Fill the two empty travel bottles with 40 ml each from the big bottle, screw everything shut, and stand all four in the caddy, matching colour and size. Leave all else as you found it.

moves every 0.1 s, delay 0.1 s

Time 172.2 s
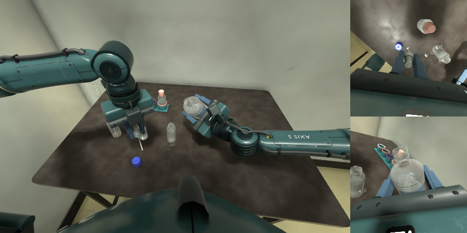C545 R515581350446513583560437549064e615556284 L474584317498600500585501552023e399537307 E505545

R513496504492502510500
R512496503492502510500
R511496503492503510500
R511497502492503510500
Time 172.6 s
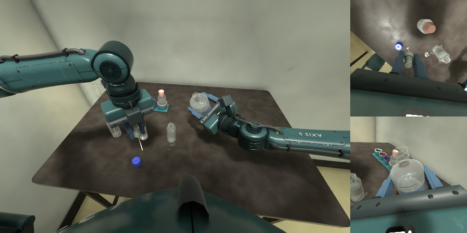C545 R520580352446515583570453554064e619555280 L474584317498600500585501552023e399537307 E505545

R511499502493502510500
R510501502493502510500
R508501502494502510500
R507503501494502509500
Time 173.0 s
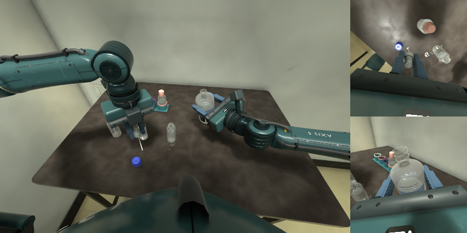C545 R525579353447516583578471555064e621556276 L474584317498600500585501552023e399537307 E505545

R507504501494502509500
R506505500494502508500e502501496
R504505500495502507500
R503505500496502506500
